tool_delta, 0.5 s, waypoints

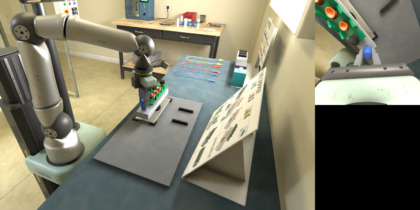R -45 413 670, 0 100 0, 54 0 -84, 23. Camera 529, 1 54 84, 100 -2 0

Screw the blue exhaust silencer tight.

R500500500500500531488
